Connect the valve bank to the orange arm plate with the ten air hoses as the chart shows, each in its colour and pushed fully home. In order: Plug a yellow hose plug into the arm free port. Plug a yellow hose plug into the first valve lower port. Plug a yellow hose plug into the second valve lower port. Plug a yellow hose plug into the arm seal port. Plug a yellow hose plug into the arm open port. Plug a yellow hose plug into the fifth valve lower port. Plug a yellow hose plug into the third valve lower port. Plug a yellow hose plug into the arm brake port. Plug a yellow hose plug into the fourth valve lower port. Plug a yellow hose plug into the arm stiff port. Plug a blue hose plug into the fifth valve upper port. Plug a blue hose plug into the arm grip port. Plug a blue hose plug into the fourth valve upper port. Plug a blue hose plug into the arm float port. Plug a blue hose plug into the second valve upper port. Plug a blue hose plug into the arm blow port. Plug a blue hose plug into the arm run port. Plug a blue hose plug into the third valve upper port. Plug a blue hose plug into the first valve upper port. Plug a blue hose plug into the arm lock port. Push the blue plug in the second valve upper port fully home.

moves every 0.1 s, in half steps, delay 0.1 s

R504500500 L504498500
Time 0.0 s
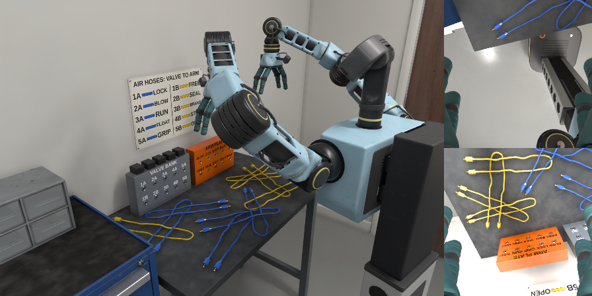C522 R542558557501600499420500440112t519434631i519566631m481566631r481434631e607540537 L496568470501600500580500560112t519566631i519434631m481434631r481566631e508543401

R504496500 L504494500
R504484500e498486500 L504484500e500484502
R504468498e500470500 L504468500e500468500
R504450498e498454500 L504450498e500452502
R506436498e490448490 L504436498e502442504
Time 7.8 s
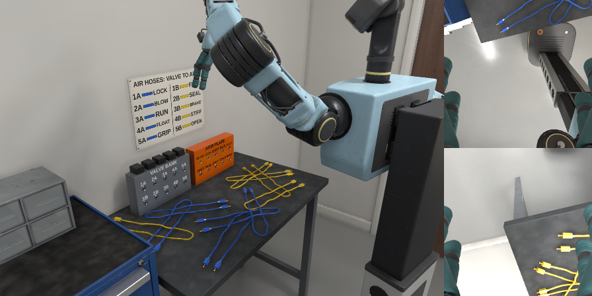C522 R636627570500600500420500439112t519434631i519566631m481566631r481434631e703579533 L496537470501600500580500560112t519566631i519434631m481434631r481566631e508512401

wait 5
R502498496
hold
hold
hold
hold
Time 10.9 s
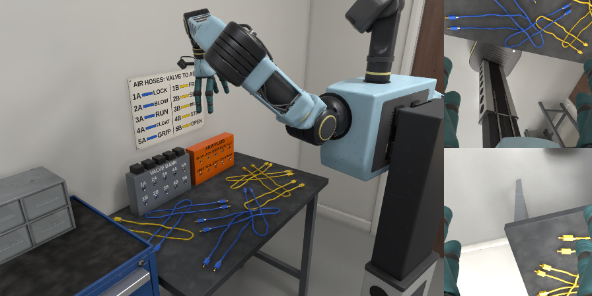C522 R636627569500600500420500439112t519434631i519566631m481566631r481434631e703579533 L489557492518595525522471593112t519566631i519434631m481434631r481566631e504513406

L439616577525384456500e478518512
L429626569525382456500e476520512
L423636559527384460500
L421644545532390466500
L424648531536400476500
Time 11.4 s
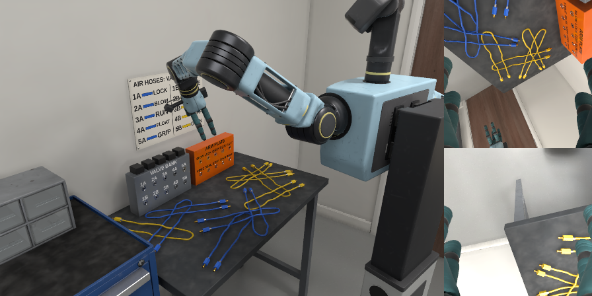C522 R636627569500600500420500439112t519434631i519566631m481566631r481434631e703579533 L473585508511582556437462568112t519566631i519434631m481434631r481566631e499517409

L434648515538414485500
L450642501542428495500
L468632488544438503500
L488618476546446509500e474548500
L505600462550450511500e474552504
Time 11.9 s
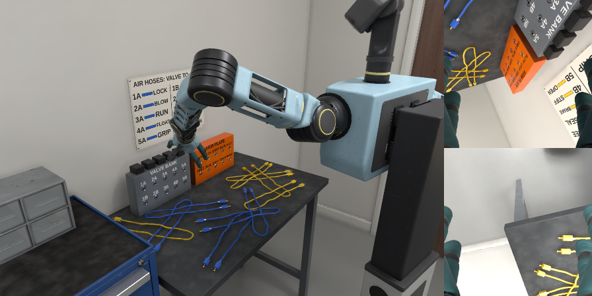C522 R636627569500600500420500439112t519434631i519566631m481566631r481434631e703579533 L463609509485565575415452524112t519566631i519434631m481434631r481566631e493526410

L523578448554452511500e478554498
L537554433558452509500e480556496
L545530419560450507500e484560490
L541506403562442507500e486564486
L510486386560422507500e494576472
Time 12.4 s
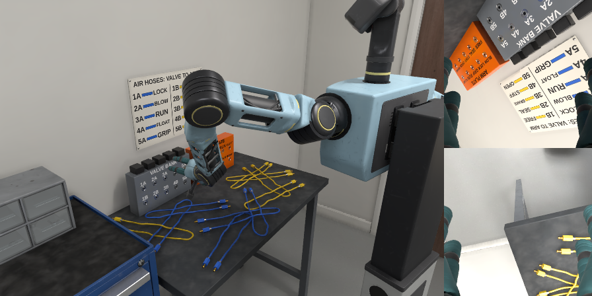C522 R636627569500600500420500439112t519434631i519566631m481566631r481434631e703579533 L468619496454532583419447476112t519566631i519434631m481434631r481566631e489537409

L458486379544396505500e499584458
L414500391518386494500
L399520417496392478500
L411532445485410458500
L434534471487430442500
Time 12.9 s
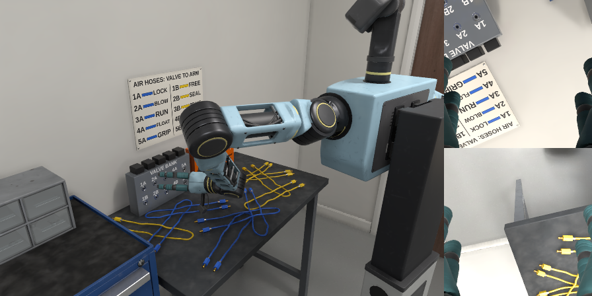C522 R636627569500600500420500439112t519434631i519566631m481566631r481434631e703579533 L454620476412527539453457423112t519566631i519434631m481434631r481566631e491553400

L460530491495446430500
L484522510505460426500e514548480
L502512524515470424500e514548482
L514500530521478426500e516546482
L520488530523484428500e516544486
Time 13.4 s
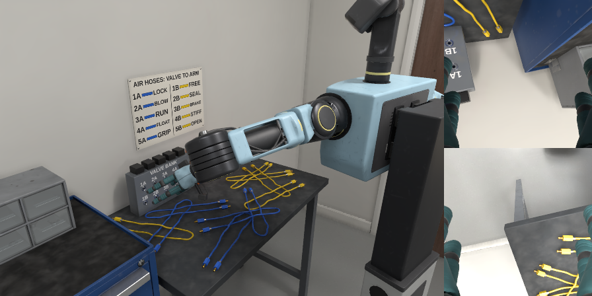C522 R636627569500600500420500439112t519434631i519566631m481566631r481434631e703579533 L449626476428567516462480410112t519566631i519434631m481434631r481566631e494563396

L520480520523484432500e516542488
L518476502519482436500
L516478476511480438500
L515482448499478438500
L519488424489478440500
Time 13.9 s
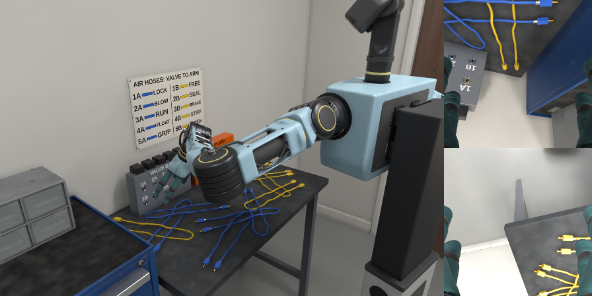C522 R636627569500600500420500439112t519434631i519566631m481566631r481434631e703579533 L454623476461591517471506404112t519566631i519434631m481434631r481566631e497571393

L523492414483480444500
L527494414479482452500
L525494424479486458500
L523494436482490466500
L519494450486492474500
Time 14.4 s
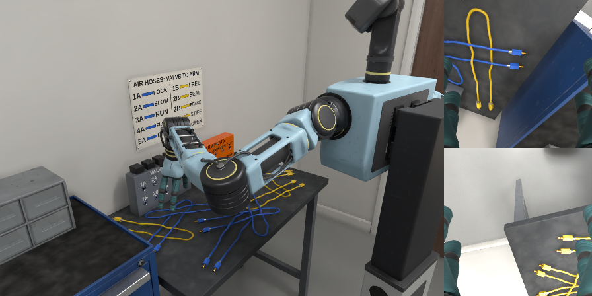C522 R636627569500600500420500439112t519434631i519566631m481566631r481434631e703579533 L459622460492600504484503401112t519566631i519434631m481434631r481566631e500575391

L516494464490496482500
hold
hold
hold
hold
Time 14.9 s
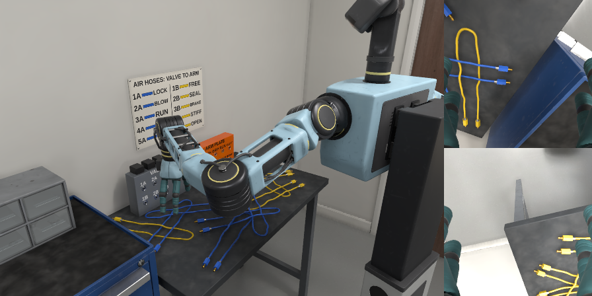C522 R636627569501600500420500439112t519434631i519566631m481566631r481434631e703579533 L461621456500600500485500401112t519566631i519434631m481434631r481566631e501575391

hold
hold
hold
L502498496
L504498496
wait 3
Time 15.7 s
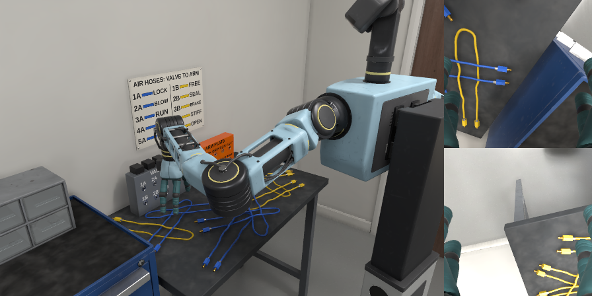C522 R636627569501600500420500439112t519434631i519566631m481566631r481434631e703579533 L461621455500600500485500401112t519566631i519434631m481434631r481566631e501576391

B501500500
B507501499
B517503497
B529505495
B539507494
B548508492
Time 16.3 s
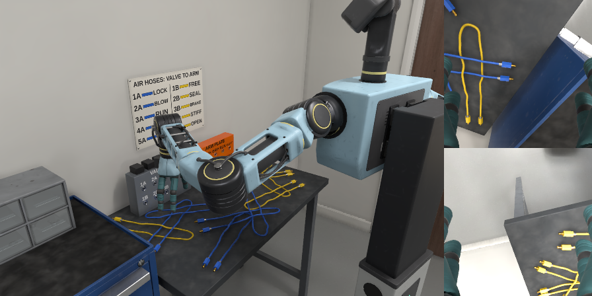C522 R632627574500600500420500440112t519434631i519566631m481566631r481434631e696579540 L456620462499600500484500401112t519566631i519434631m481434631r481566631e492576400

B554509491
B557509491
B556509491
B554508491
B549508492
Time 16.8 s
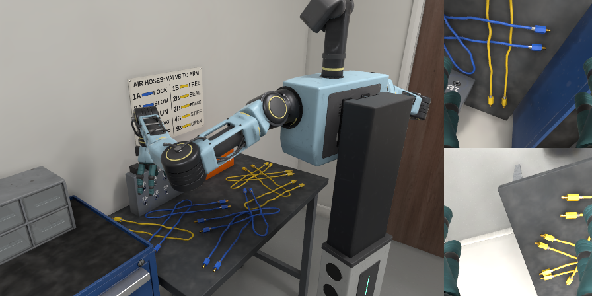C522 R614627595501600499418500443112t519434631i519566631m481566631r481434631e678579557 L434621488500600500481500402112t519566631i519434631m481434631r481566631e469576425

B542507493
B533505495
B522503497
hold
hold
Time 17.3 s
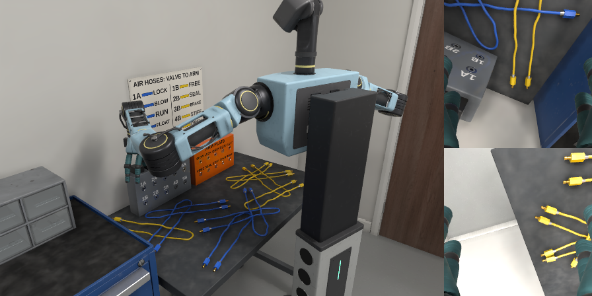C522 R603627608501600499417500444112t519434631i519566631m481566631r481434631e669579566 L422621505500600500479500402112t519566631i519434631m481434631r481566631e458576437

hold
hold
hold
hold
hold
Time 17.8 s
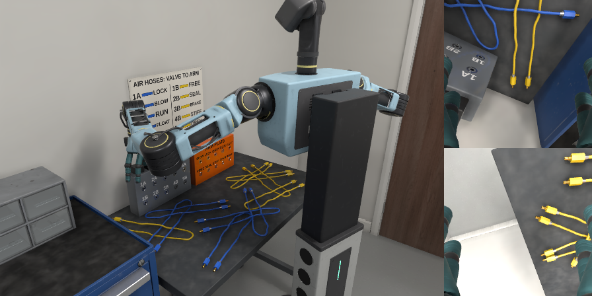C522 R604627607500600500417500444112t519434631i519566631m481566631r481434631e669579567 L423621504500600500479500402112t519566631i519434631m481434631r481566631e458576437

hold
hold
hold
hold
L500500500
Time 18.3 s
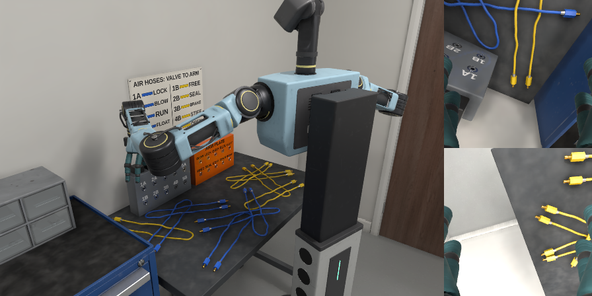C522 R604627607500600500417500444112t519434631i519566631m481566631r481434631e669579567 L423621504500600500479500402112t519566631i519434631m481434631r481566631e458576437

hold
hold
L502510498t500489500i500511500m500511500r500489500
L502524498t500488500i500512500m500512500r500488500
L504550498t500489500i500511500m500511500r500489500
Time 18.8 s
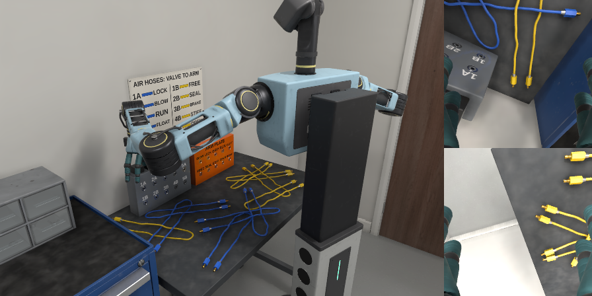C522 R604627607500600500417500444112t519434631i519566631m481566631r481434631e669579566 L423622504500600500479500402105t519560632i519439632m481439632r481561632e458576437

L506570498t500489499i500511499m500511499r500490499
L508588498t500489499i500511500m500511500r500489500
L506596500t500489493i500511495m500511495r500489495
L506602500t500485485i500512488m500512488r500488488
L506602502t500485483i500517482m500517482r500483482
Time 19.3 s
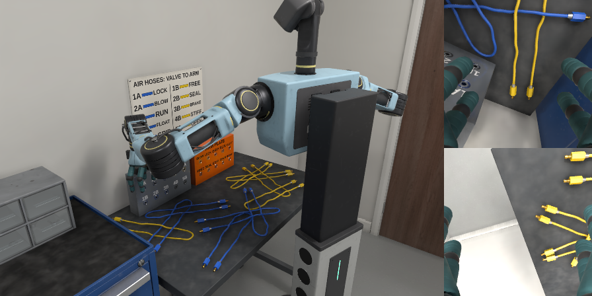C522 R604627607500600500417500444112t519434631i519566631m481566631r481434631e669579566 L423637504500600499479499402069t519542627i519456629m481456629r481544629e459578437

L504598502t500488486i500514484m500514484r500486484
L502588502t500492491i500511488m500511488r500489488
L502572502t500497497i500504495m500504495r500496495
L502554504t500498498i500503497m500503497r500497497
L502532502i500502499m500502499r500498499
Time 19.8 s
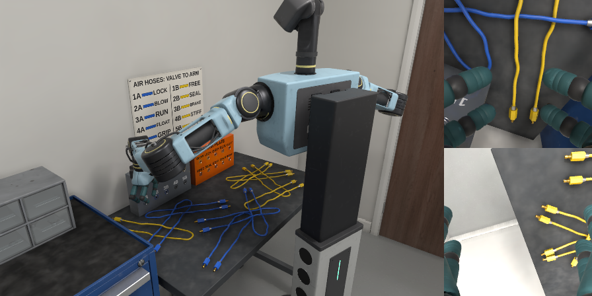C522 R604627607500600500417500444112t519434631i519566631m481566631r481434631e669579566 L424656505500600499479499402036t519526610i519473611m481473611r481527611e459583440

Lt500495497i500507497m500507497r500493497
L502504500t500498499i500503499m500503499r500497499
Lt500501501i500499500m500499500r500500499
hold
Li500498500m500498500r500502500
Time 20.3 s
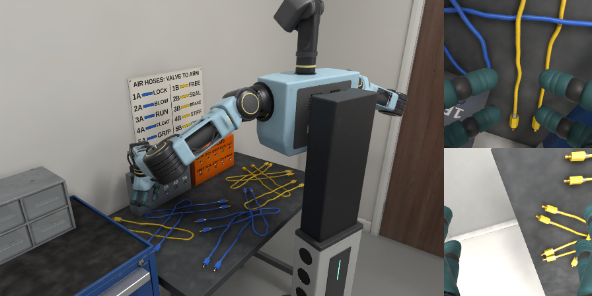C522 R604627607500600500417500444112t519434631i519566631m481566631r481434631e669579566 L424658505500600500479500402031t519524609i519476609m481476609r481523609e460584440

L498512498t500495500i500504500m500504500r500495500
L494534498500498500500t500496500r500495500
L490566498t500495500r500495500
L488594498500496502500t500498498i500504498m500504498r500497498
L490606498t500494497i500508496m500508496r500493496
